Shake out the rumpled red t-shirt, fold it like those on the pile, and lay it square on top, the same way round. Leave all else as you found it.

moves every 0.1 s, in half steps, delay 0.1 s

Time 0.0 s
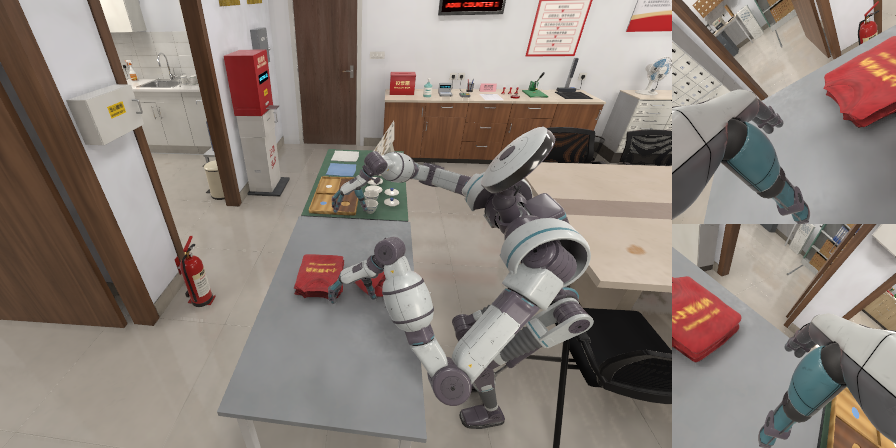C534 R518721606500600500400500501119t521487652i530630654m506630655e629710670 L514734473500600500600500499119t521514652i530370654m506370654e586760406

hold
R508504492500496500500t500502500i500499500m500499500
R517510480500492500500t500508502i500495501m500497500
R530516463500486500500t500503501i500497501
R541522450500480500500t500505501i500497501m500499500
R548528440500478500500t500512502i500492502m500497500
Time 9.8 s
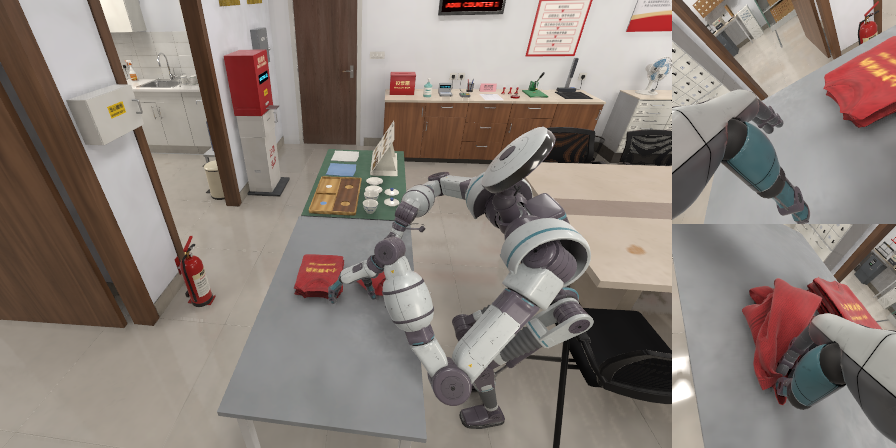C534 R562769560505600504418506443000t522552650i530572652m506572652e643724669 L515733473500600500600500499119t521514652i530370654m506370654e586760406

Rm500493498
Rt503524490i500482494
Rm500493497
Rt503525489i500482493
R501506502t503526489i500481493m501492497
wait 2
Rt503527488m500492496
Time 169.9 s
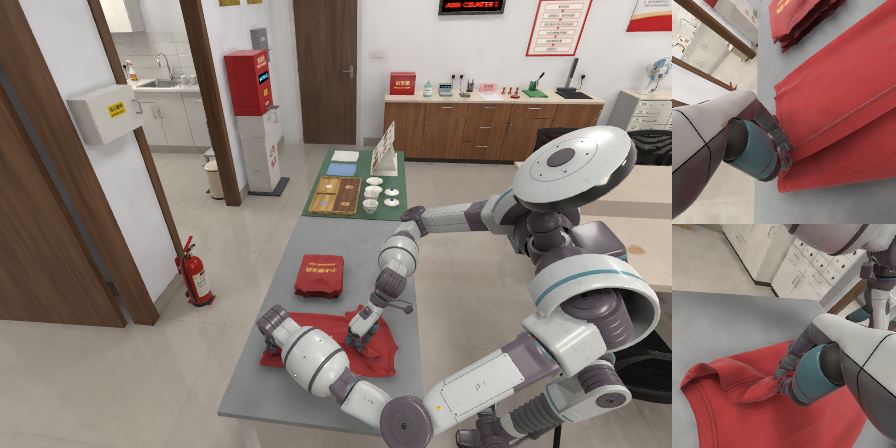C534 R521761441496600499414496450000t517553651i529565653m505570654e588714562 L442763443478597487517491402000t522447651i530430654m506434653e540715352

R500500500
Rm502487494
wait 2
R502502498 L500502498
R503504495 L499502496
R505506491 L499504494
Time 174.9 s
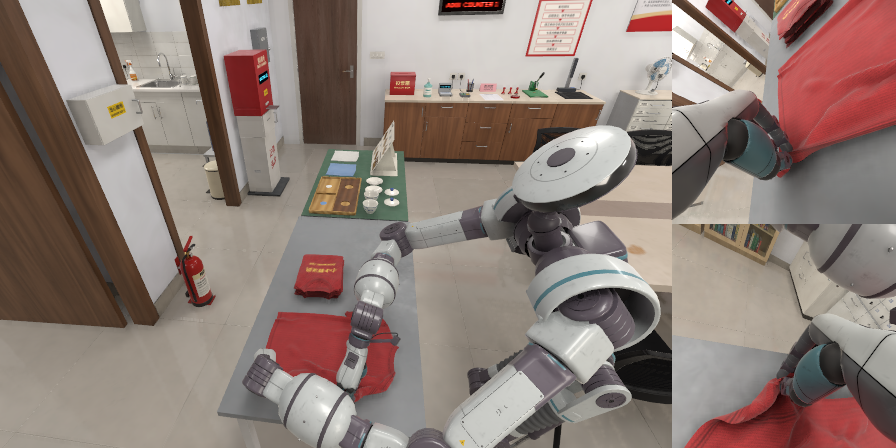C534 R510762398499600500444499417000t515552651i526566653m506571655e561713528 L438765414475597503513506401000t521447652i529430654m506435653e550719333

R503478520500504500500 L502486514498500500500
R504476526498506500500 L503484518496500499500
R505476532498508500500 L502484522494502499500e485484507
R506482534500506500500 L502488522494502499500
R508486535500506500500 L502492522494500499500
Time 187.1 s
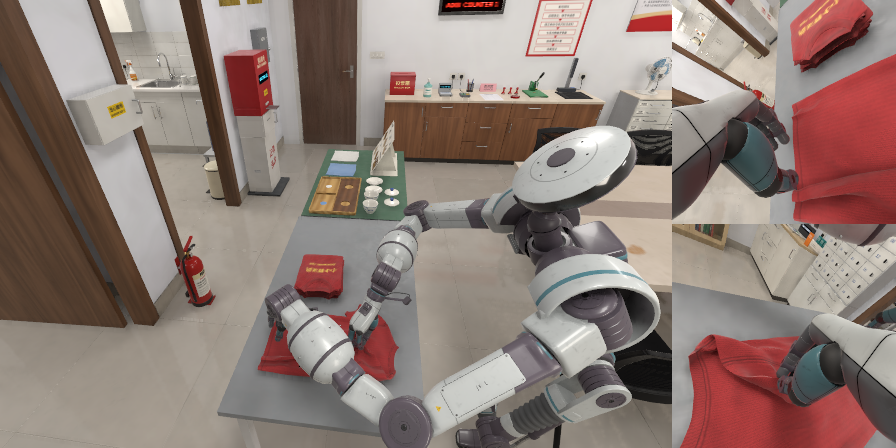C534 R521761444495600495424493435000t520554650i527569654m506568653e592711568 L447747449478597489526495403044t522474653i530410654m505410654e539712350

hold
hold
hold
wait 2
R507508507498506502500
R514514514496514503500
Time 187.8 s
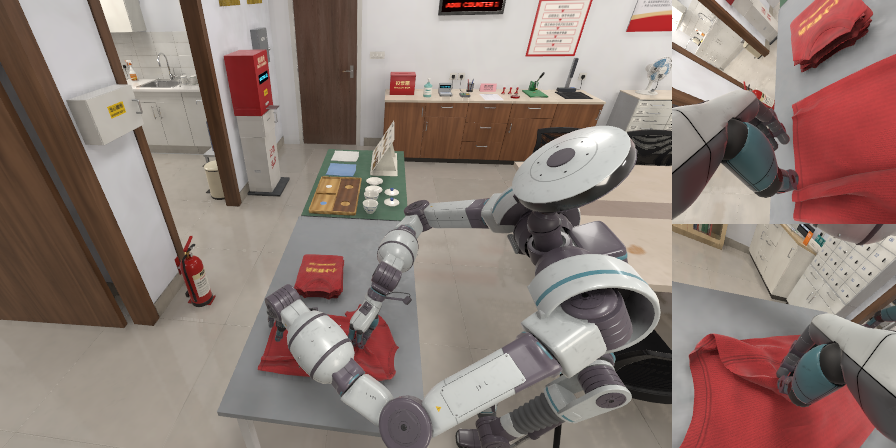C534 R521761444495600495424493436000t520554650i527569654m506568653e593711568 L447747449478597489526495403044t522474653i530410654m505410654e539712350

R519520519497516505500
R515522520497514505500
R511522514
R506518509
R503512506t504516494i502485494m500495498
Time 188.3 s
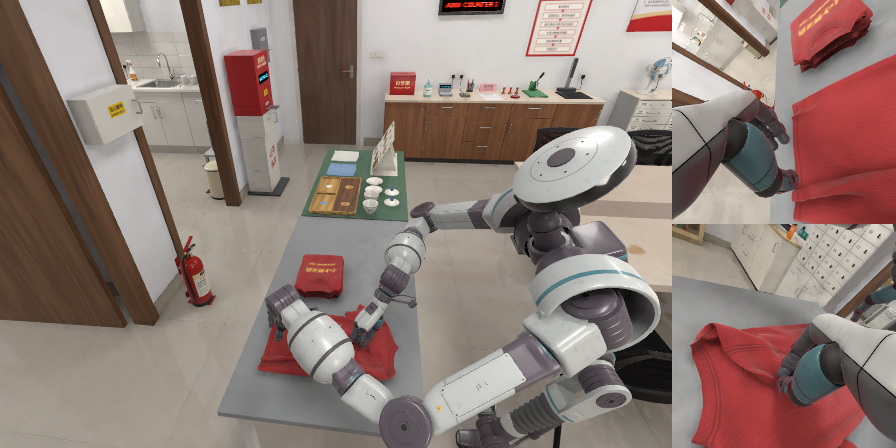C534 R525766448491599493418489444000t520554650i527569654m506568653e601715571 L447747449478597489526495403044t522474653i530410654m505410654e539712350

R503508506t502502500i502495498m500500499
R505502505t501488503i502505500m500507501
R507500507t500490503i501502500m500504501
R507498507t500486502i501505500m500507501
R507494505t500494501i501503501m500502501
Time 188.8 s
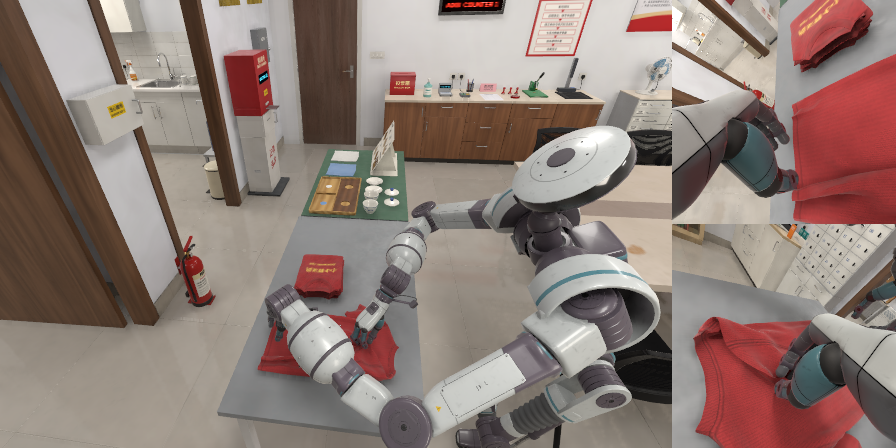C534 R526767450491599494418489444007t521545653i529572654m506573654e603715572 L447747449478597489526495403044t522474653i530410654m505410654e539712350

R507488505t500494500i500505500m500504500
R505482507t500499500i500502500m500501500
R502470510t500496500i500504500m500504500
R500462510t500494500i500507500m500507500
R499472506t500491500i500510500m500510500
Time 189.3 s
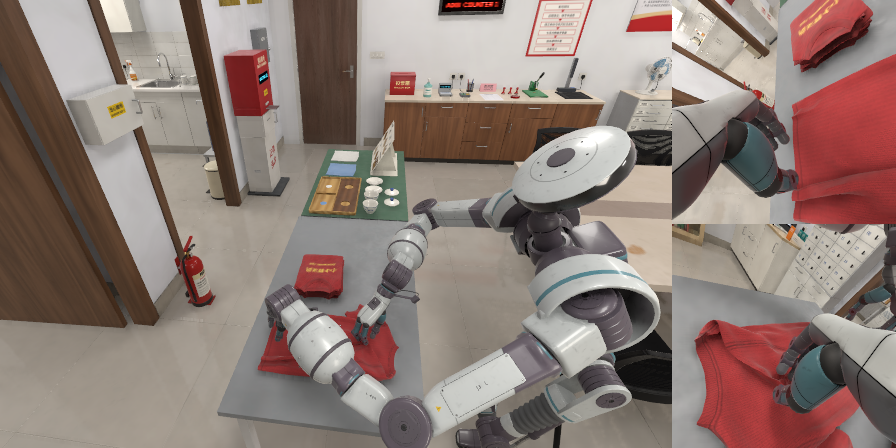C534 R527762452491599493418489444020t521538653i530578654m506578655e604713574 L447747449478597489526495403044t522474653i530410654m505410654e539712350

Rt500492500
hold
R500500500
hold
hold
R501492504 L502500514
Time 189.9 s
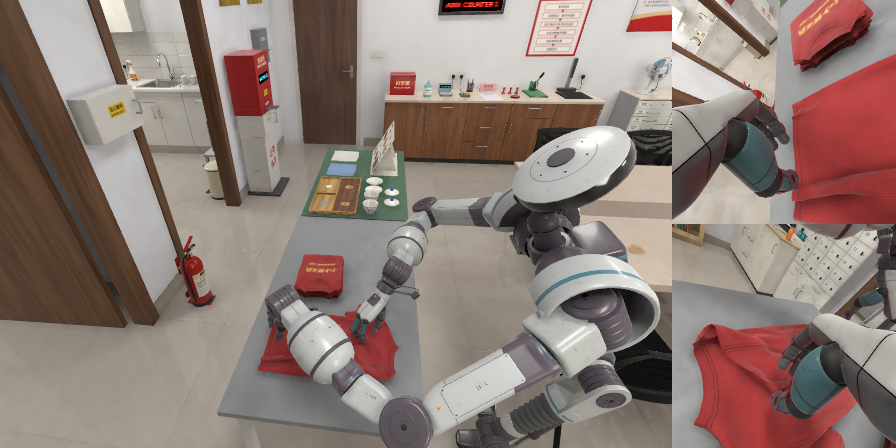C534 R527760453491599494418489444037t521529653i530587654m506587655e603711575 L447747449478597489526495403044t522474653i530410654m505410654e539712350

R502484510t501499500i500501500m500501500 L503502532
R501472518502500500500 L507504552498502502500
R500468526 L509506563
R501466530t500499500i500501500m500501500 L509506565
R504472534502498498500t500498500i500502500m500502500 L508508561498500500500
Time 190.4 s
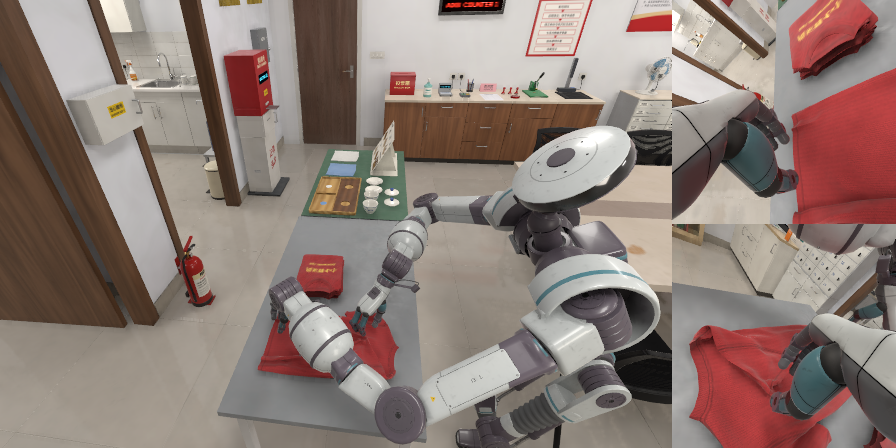C534 R527754457491599494418490444039t522528653i530588654m506588655e604707578 L448748460478597488525494403044t522474653i530410654m505410654e538712356

R506480537 L507508556498502500500
R505488542 L507508552t500501500i500499500
R505494544500498500500t500499500 L506510548e494496536
R506496548t500499500i500501500m500501500 L508512545
R507498556500498500500 L507514541
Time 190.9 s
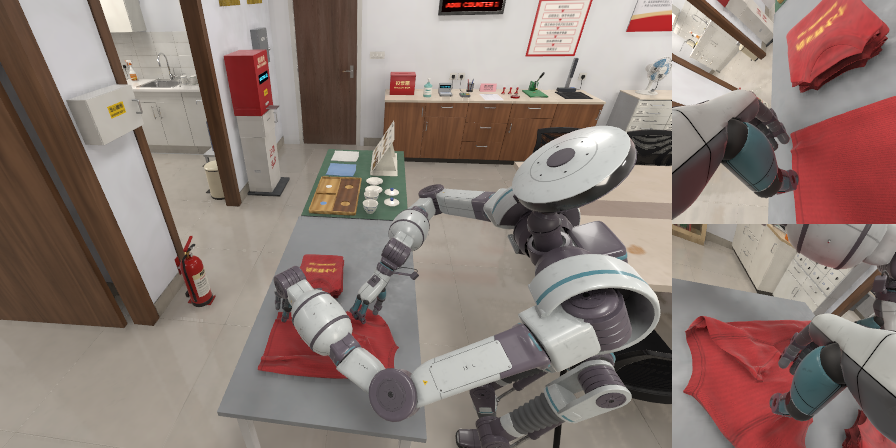C534 R529750467492600495418491443043t521527653i530590654m506590655e610700584 L450750474478597487524493403045t521475653i530409654m505410654e536712368

R508500561500498498500t500498500i500501500m500501500 L506518537m500499500
R509500565500496498500t500499500 L504520536
R509500565t500499500i500501500m500501500 L503522532
R508500558500498500500 L502518526
R505500544 L501512516
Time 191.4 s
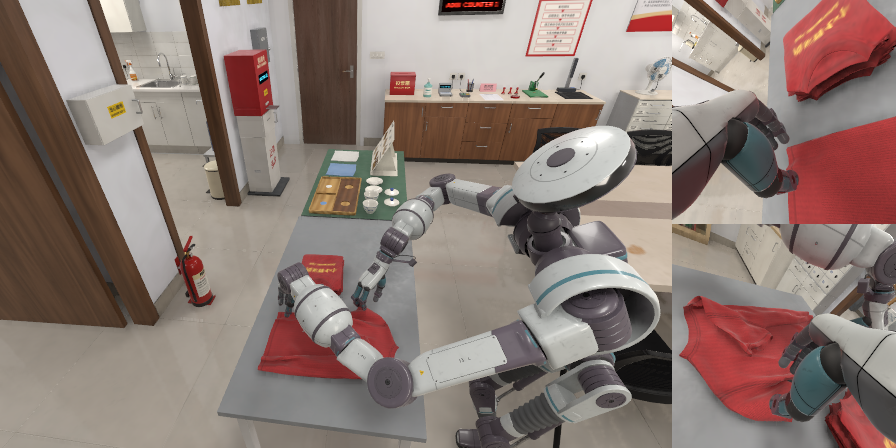C534 R531750483493600495420491441045t521525653i530591654m505591655e623691592 L451755484478597488524493403045t521475653i530409654m505409654e536713376

R504500522 L501506506
R501500506
L500502500
hold
R500502500
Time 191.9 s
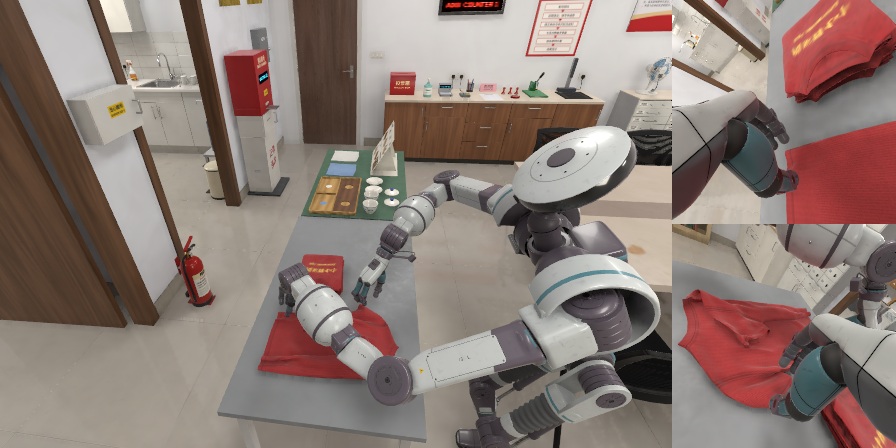C534 R531750487493600495420491441046t521525653i530591654m505591655e628688595 L451757485477597488524493403045t521475653i530409654m505409654e536713378

R498508502 L500504502
R497518505 L499510504500500498500
R495528507 L497518507500502498500
R493538507 L497522507498502498500
R493542509498498502500e502506498 L497526507498502498500
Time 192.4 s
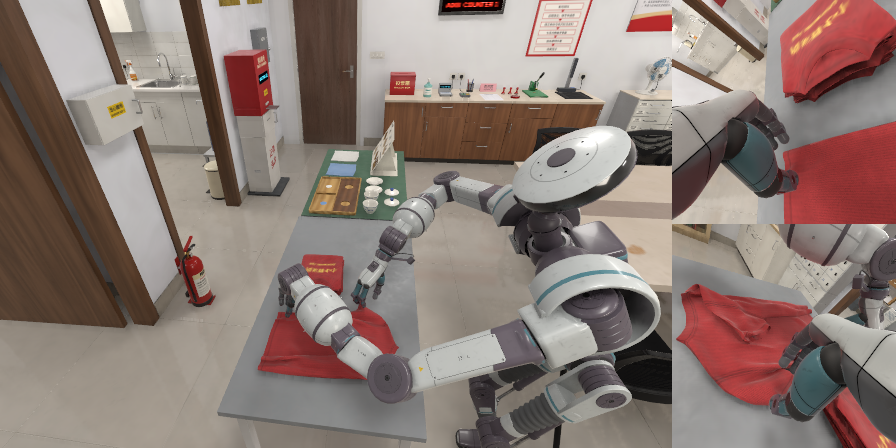C534 R530754489493600495420491441046t521525653i530591654m505591655e628689595 L450759486478597488523493403045t521475653i530409654m505409654e536714380

R493540509 L497526507500502498500
R494540511 L497526507500502498500
R493540507 L499524506500502498500
R495532507 L497518507
R497524507 L497514505500502500500
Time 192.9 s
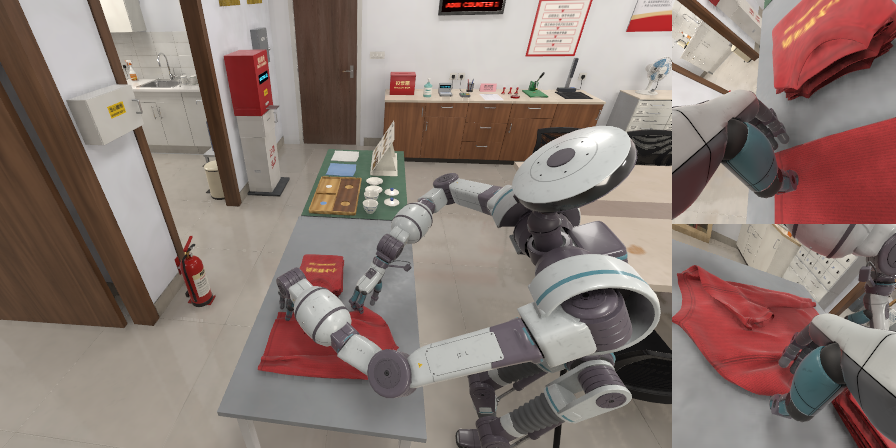C534 R528765491492600494421490440046t521525653i530591654m505591655e628691594 L450766488480597487521491403045t521475653i530409654m505409654e537715383

R499512504
L500502500
R500500500
hold
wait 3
L500500498
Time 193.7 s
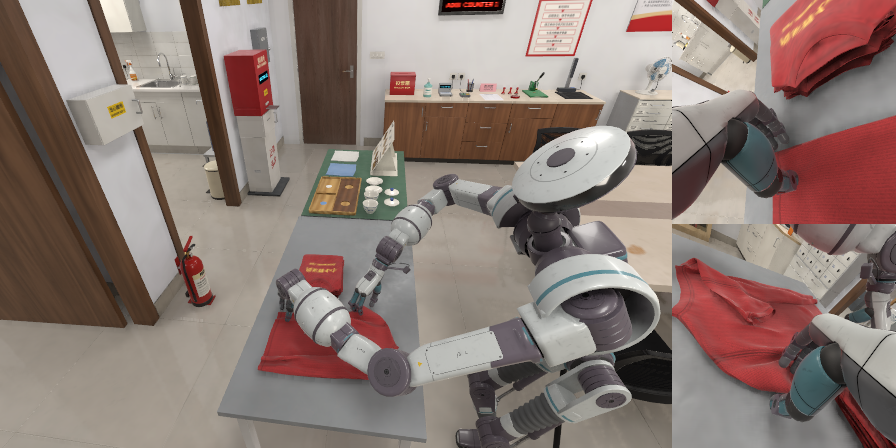C534 R528767491492600494421490440046t521525653i530591654m505591655e628693593 L450767488480597487521491403045t521475653i530409654m505409654e537715385

hold
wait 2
L500502500
R500504500 L500504500
R500506500 L500506500
R500506500 L498506500
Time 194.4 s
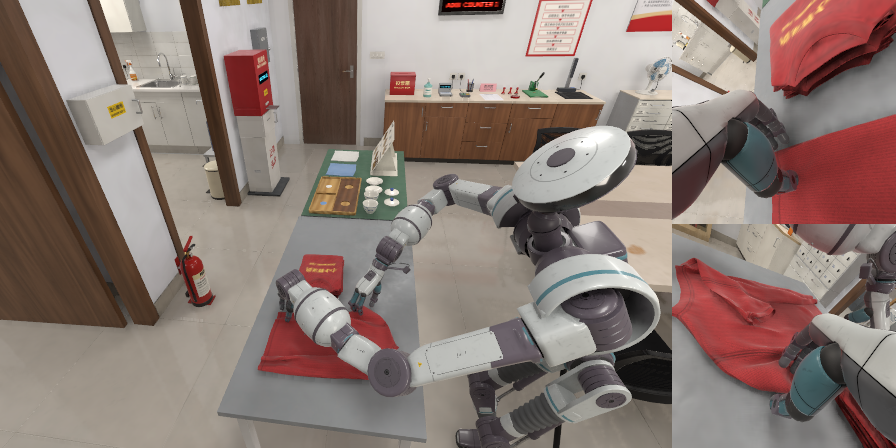C534 R528767491492600494421490440046t521525653i530591654m505591655e628693593 L449768488480597487521491403045t521475653i530409654m505409654e537715384

R500504500 L498506498
R500506500 L498506498
R500506500
R498506498
R498506498 L498508498
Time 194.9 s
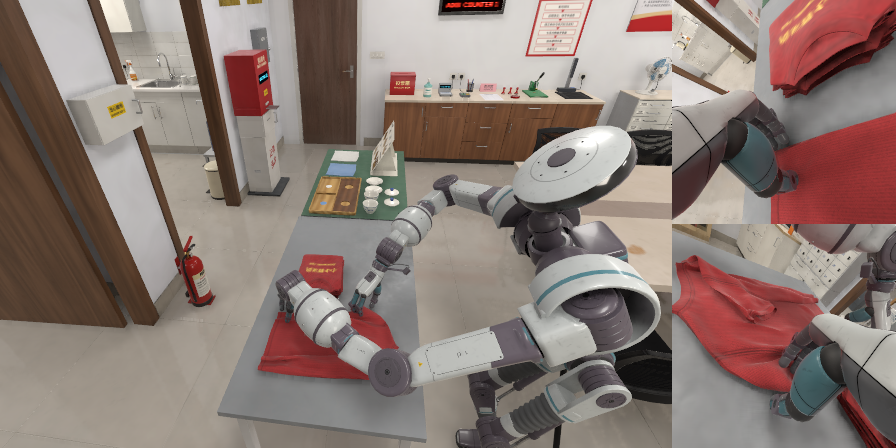C534 R528769491492600494421490440046t521525653i530591654m505591655e628693593 L449768488480597488521492402045t521475653i530409654m505409654e537715385

R498506500498500500500 Li500499501
R500506500
Li500498501
Rt500499500 L498508498
hold
hold
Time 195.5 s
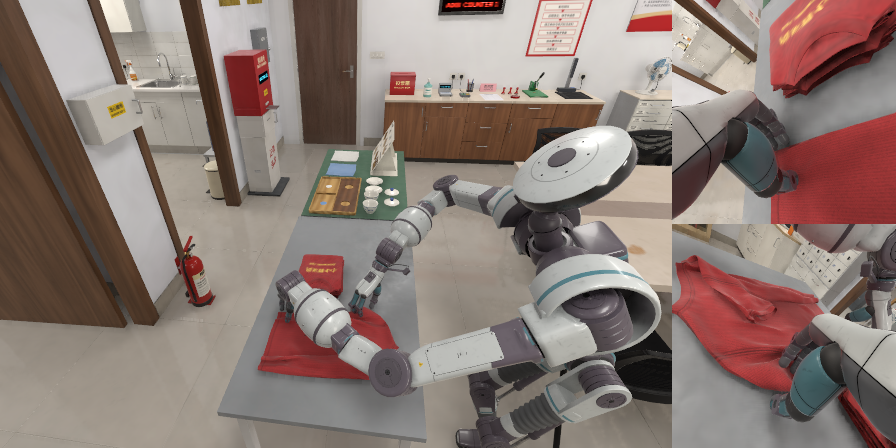C534 R528769491492599494421490440046t521525653i530591654m505591655e628694593 L449768488480597488520492402045t521475653i530410655m505409654e537716385

Rt501499501
Li500497500
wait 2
Rt501498500
Rt501501500m500499500 Li500499500
Rt501506499i500497500m500498499 Lt500493500i500504500m500502500
Rt501513498i500493499m500495499 Lt501485498i500509499m501505499
Rt502521496i499488498m501494498 Lt502476494i500515497m501508498
Rt502521495i499487497m501493498 Lt502479494i500516497m500509498
R498504498t501517495i500488497m500492498 L500506498t499510502i500496501m500500501
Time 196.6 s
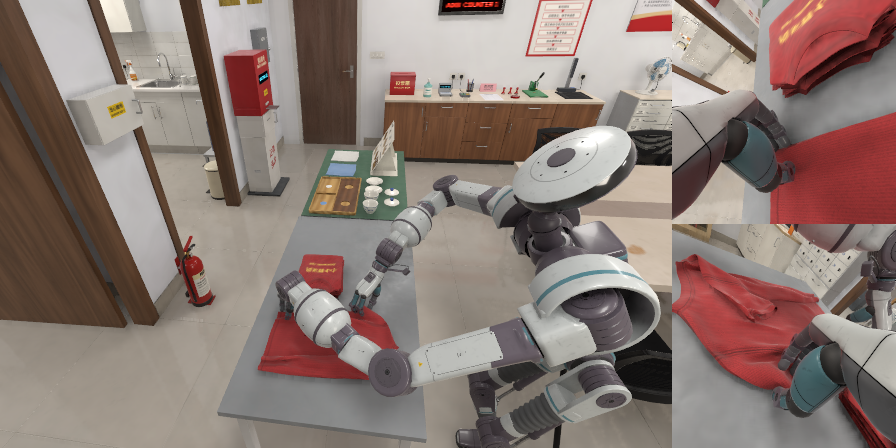C534 R528770491492599494421490440024t522540651i530583653m506586653e628694593 L449769488480597488521492402019t523457650i530420652m506415653e537716385

Rt500504499i500495499m500495500 L500504500i500489503
R500504500t499493503i500503502m500499502 L500504500i500485504
R500506500t499489504 L500508500i500487503
R498508500t499491503 Li500488502
Rt499494502m500499500 Li501488502
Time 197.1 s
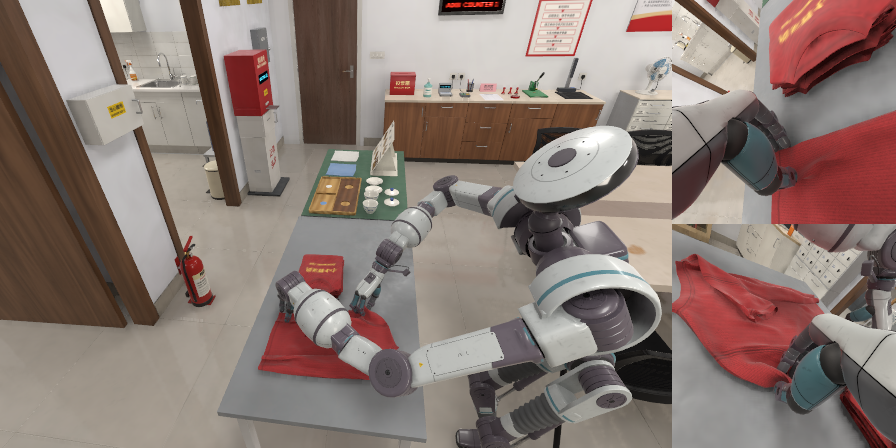C534 R528770491491599493421489440016t522544650i529579653m506581654e628694593 L449769487480597488521492402035t521471653i529417654m506414654e537716385

R498510502 L498510502i501488502
Rt499494502i500502501m499500500 Lt500498500i501496501
R500508502t499492502i500503501m500502500 Lt501492499i500503500m500502500
Rt499489503i500505501m500503501 L498510502t501484497i500509498m500504499
Rt499488503m500503501 Lt502479495i500512497m500507498
Rt499486503i501504501 Lt499505501i500498501m500500501
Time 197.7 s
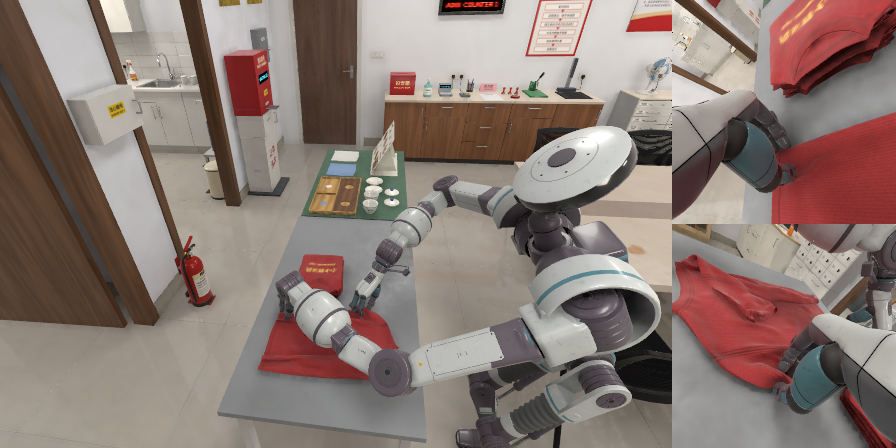C534 R528770491492599493421489440019t522543651i529582654m506583654e628694593 L449769488480597488521492402022t522461652i529420653m506416654e537716385

R500508502t498485502i501503500 Li500492502m500498501
R500502500t498483502m500501500 L498502500500500500500i501488503
Rt498484502 Li501489502
R498504502t499487502i499500500 Li501490502
Ri500499500 L500506502
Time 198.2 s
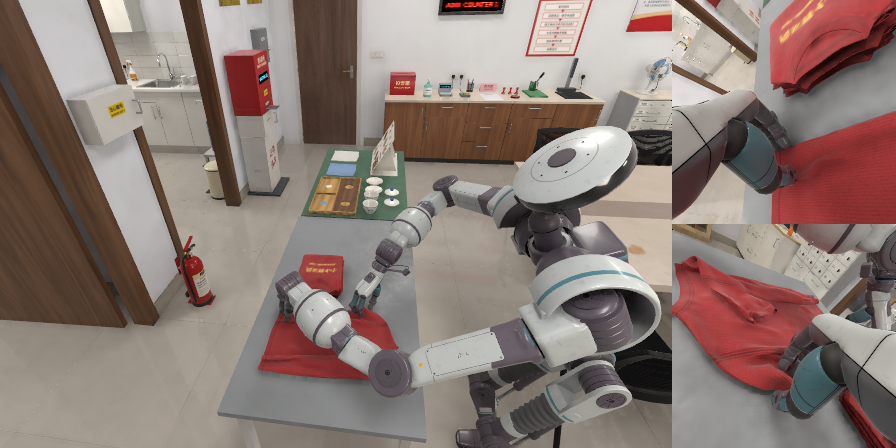C534 R528769490492599493421489440034t521531653i530585654m506584655e628694593 L449769487480597488521492402031t521468653i530418654m506416654e537716385

R500506502i500499500 Li500491502
hold
Rt500495501
Rt500496501
Rt500500501i500499500m500499500 Lt501499500i500497501
Rt500504499 L500508500502500500500i500498501m500501500
Rt501511498i500495499m500496499 L500508500506502501500t500498500i500501500m500502500
Rt502521495i499489498m500493498 L500508498508502501500t500495499i500504499
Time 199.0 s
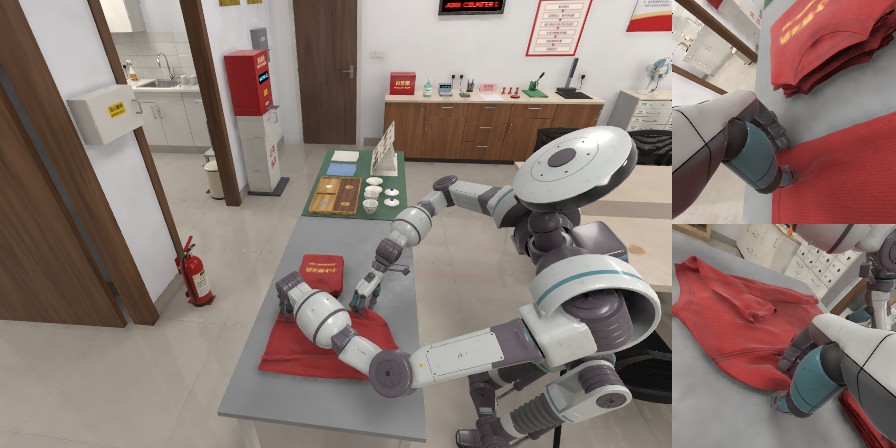C534 R528769491492599494421490440034t521529654i530584654m506584655e628694593 L449768488479597490520494402032t521468653i529416655m506416654e538716384

Rt502523494i499487496m500492497 L500508498508502501500t501483496i500511497m500505498
Rt502525492i500484495m500491497 Lt503472491i500519494m500509497
Rt502520492i500486495m500491497 Lt503471489i500520493m500510496
R500502500t501512496i500490498m500494499 L500502500t502480492m500508497
R500506500t501507498i500492498 L500502502t501493498i500507498m500503499
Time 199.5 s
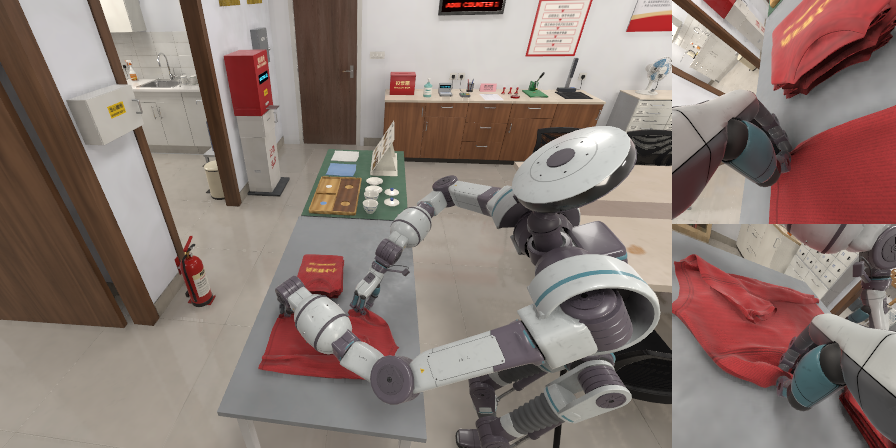C534 R528770491492599493421489440000t523553648i530572652m506571651e628694593 L449769487479598494519498402000t523443646i530432650m506426651e539718382

R500508500t500503500i500494499m500500502 L498506500t501502502i500502501m500499502
R500508500t500499501i500496500 L498508500t500507504i500499502m500497503
Rt499496502i500498500m500501502 L498508498t500511505i500496502m500497503
Rt500496502i500499500 L498510498i500497502
Rt500495502i500500501 L498510498500500500500m500500501
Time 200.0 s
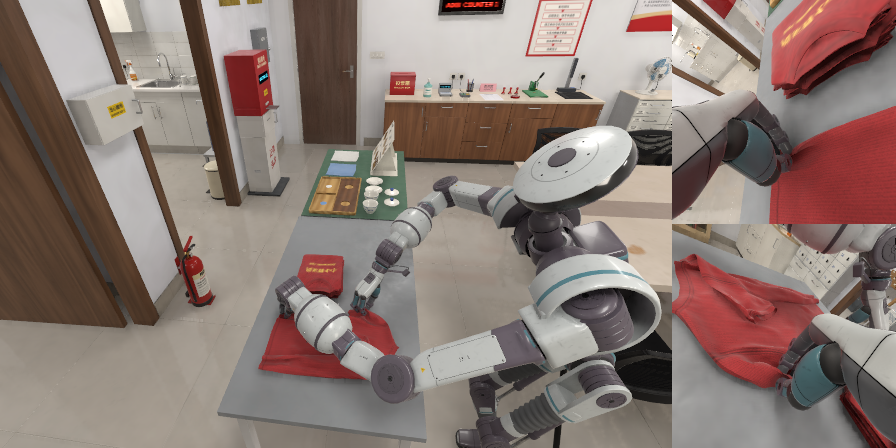C534 R528770491491599493421489440000t522550650i530571653m506570653e628695593 L449769488479598494519499402002t522451651i530431652m506425653e539718382

Rt500496502i500501501m500501501 Lt500503501i500496502
Rt500494502i500502501m500503501 Lt500503501i500495502m500500501
Rt499492502i500505501m500505501 Lt500505501i500493502m500498500
Rt499490502i500506501m500506501 Lt500506501i500492502m500498500
Rt499490502m500505501 L498510500t500506501i500491502
Rt499489503i500504501 Li500490503
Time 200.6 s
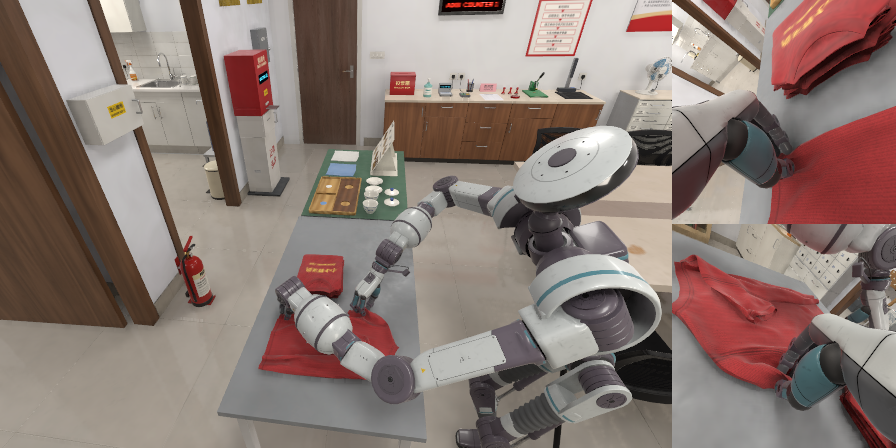C534 R528770490491599493421489440008t522547651i530575654m506575654e628695593 L449769487479598495519499402011t522459653i530431652m506424654e539718382

R500508502t500493503i500501501m500499501 L498508500t500501501i500494503m500501501
R500508502t500497501i500499500m500499500 Lt500496500i500496502m500501500
Rt501505499i500494498m500496499 Lt501487497i500502500m500504499
Rt501509497i500491497m500495498 Lt500499500i500496502m500501500
Rt501510497i500491497 Lt500500501i501497501m500501500
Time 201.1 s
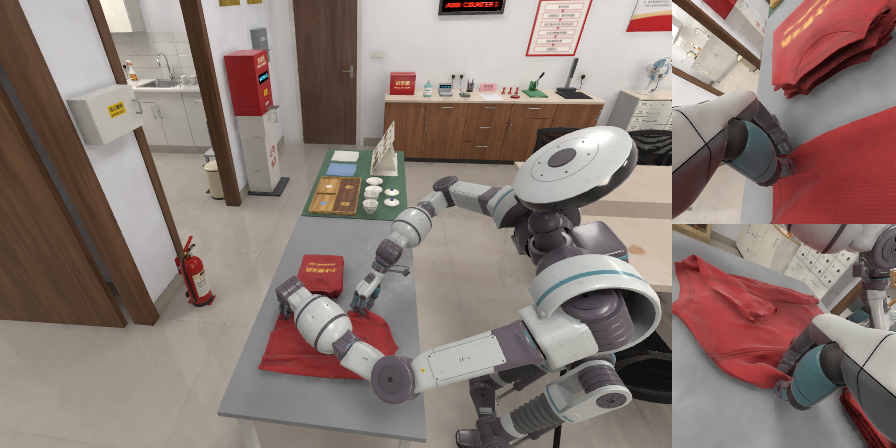C534 R528770490492599493421489440006t522547652i530573654m506574654e628694593 L449769488478598495519499402005t522454652i529430653m506426654e539718382

R498506500t502516494i499489496m500494498 Lt500501500i500497501
Rt502516494i499488496m500495498 Lt501490497i500503499m500504499
Lt502483494i500507498m500506498
R498506502t502513495i500489497 L500508500t501488496i500506498m500505498
Rt501511496i500491497m500499500 Lt501493498i500505499m500502499
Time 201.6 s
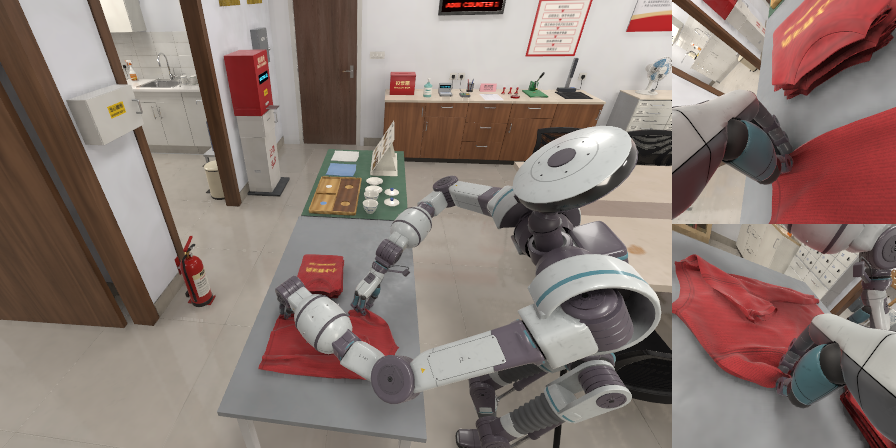C534 R528770490491599493421489440000t522552651i529571653m506569652e628695593 L449769488478597495519499402000t522450651i530431653m506430653e539718382

R498508500t501512496i500490497m500498500 L500510498t501492497i500506498
Rt502518493i500486495m501496499 Lt502483494i500512496m500503499
Rt503522491i500484494m501495498 Lt503478491i500515494m500505498
R500506502t503525489i499482492m501494497 Lt504476489i499517492m500506497
Ri499481492 L500510500t505477489i499519492m500505498
R500508500t503525488m500494497 Lt505481491
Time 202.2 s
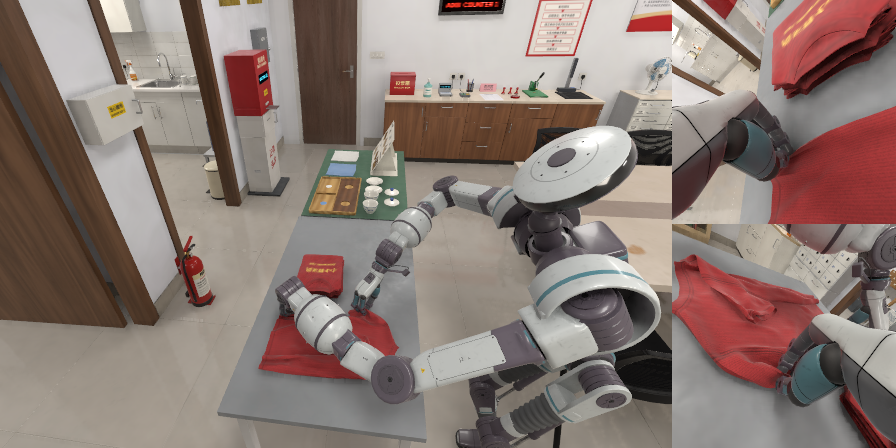C534 R528770491491599493421489440000t522552651i530570653m506567652e628694593 L449769488478598495519499402000t520441648i530434652m506433651e539718382

hold
Rt503525488 Lm501506498
L500510500
hold
Lt506480491i498516493
R500506500
Li499516493
L498508498
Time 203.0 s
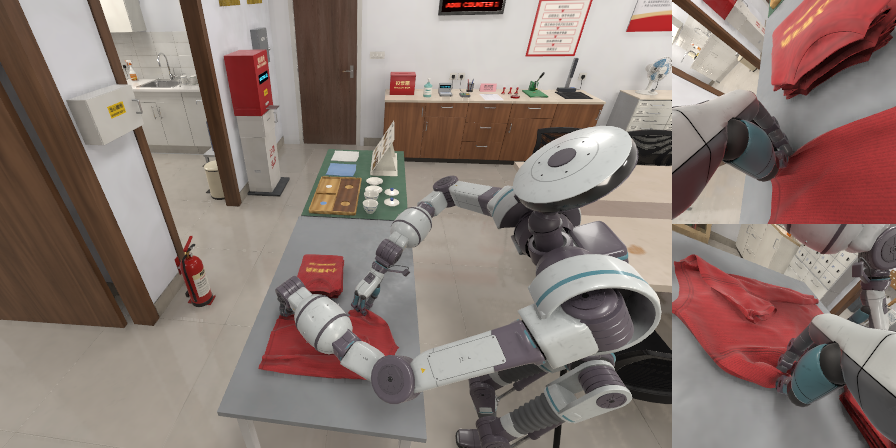C534 R528770491491599493421489440000t523553651i532570654m506567652e628694593 L449769488478598495519499402000t518442649i528434653m506434652e539718382

R499498496 L498504498i501517493
R498486490502498498500 L500496498m500507497
R497470484502498498500 L501486494500498500500
R494460479503498495500 L499476492t506480490
R496458474 L498474490502498502500t505485494i497513495m501505498
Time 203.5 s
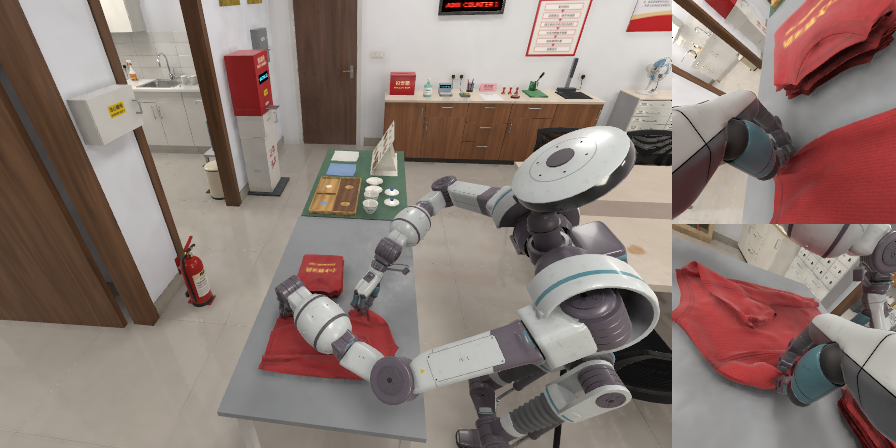C534 R527766488493600494421490439000t523553651i532570654m506567652e626694593 L449767487479598494520499402000t520441649i532435653m505434652e539718381

R495462470504498497500 L498476490t504491497i497509496m501503499
R497468468503496495500 L497482484t504488495i497511495m501504498
R499508508498500500500 L499504504t505485494i498513494m501505498
Lt505485494
Lm500505498
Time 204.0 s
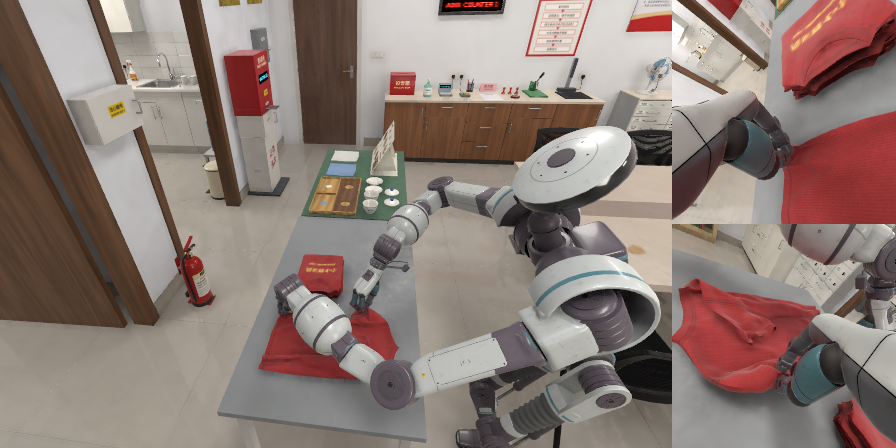C534 R527761485494600495421493439000t523553651i532570654m506566652e621694591 L448764485478597496521500402000t519442650i530434653m506434653e538717378

hold
hold
Lt506482492i499516493m501506497
Lt506479490i499518492m501507496
Lt506478489m501508496
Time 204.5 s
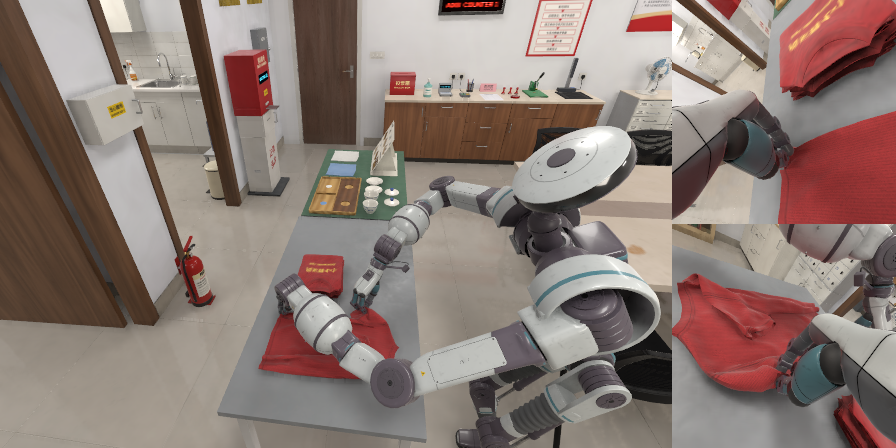C534 R527761486494600495421492439000t523553651i532570654m506566652e623694592 L448765486478597495521500402000t519442650i531434653m506434653e538718380

hold
Lt506479490
L500498498t504489495i497510495m500503498
Lt502503501i497502499m500499500
L506496497501502496500t502516504i498492501m500492502
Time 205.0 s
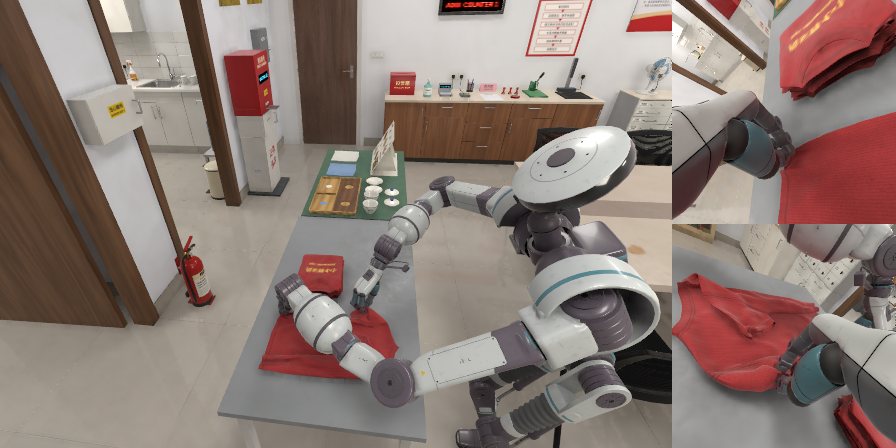C534 R527762486494600494421492439000t523553651i532570654m506566652e624694592 L448764486478597495521500402000t520441649i532434653m506434653e538718380

L510496496503504491500t502513504i499496501m500496502
L509498494505506491500t502514503i499493501m500494501
L507502495505504491500t500505501i499498501m500499500
L508504497503502493500t500506500i500495500m500495500
L504502499t500507500i500493500m500493500
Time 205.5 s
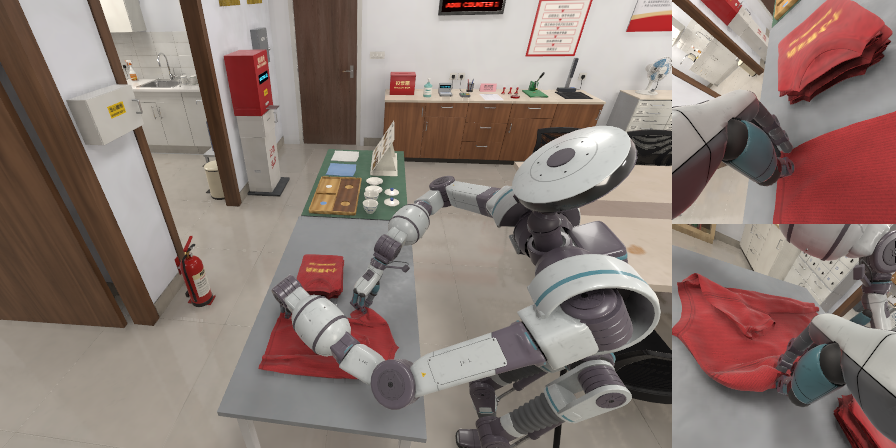C534 R527762486494600494421492439000t523553651i532570654m506566652e624694592 L451764485484599499518502402010t521457653i530427655m506427654e538718379

L502508500t500510500i500490500m500490500
L502514500t500511500i500489500m500489500
L502516500t500511500i500489500m500489500
L500514500t500509500i500491500m500491500
hold
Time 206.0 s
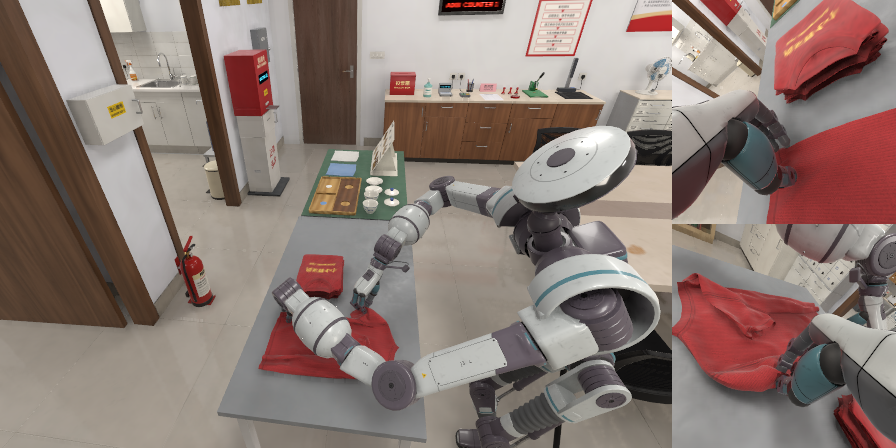C534 R527762486494600494421492439000t523553651i532570654m506566652e624694592 L451767485484599499517502402039t521471653i530412655m506412654e539719379

hold
L500500500
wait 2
L500504500
L498506500
L498508500
L498508500
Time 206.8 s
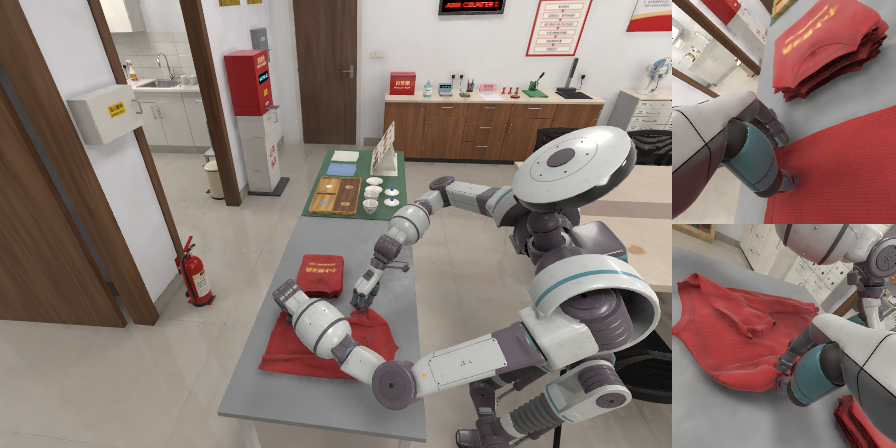C534 R527762486494600494421492439000t523553651i532570654m506566652e624694592 L451768485485599499517502402046t521475653i530409655m506408654e539719379

L500508500
L500506500
L500506500t501501500
L500508500
Li500499500
